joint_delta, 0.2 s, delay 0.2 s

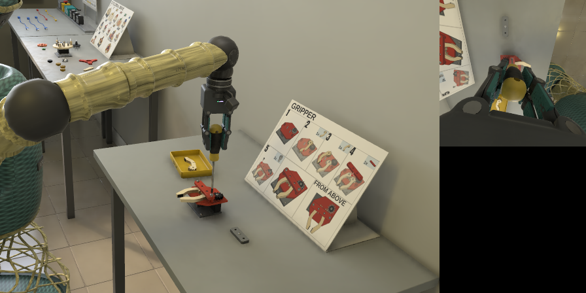R joints 135 43 63 96 -58 -93 -53, 723 -230 239, 0 0 -100, -99 -15 0, 31. Torso joints 406. Base. Camera 626 -1440 769, 8 91 -41, 100 -6 7

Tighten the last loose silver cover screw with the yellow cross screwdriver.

R451513570495467465033469 B500500500
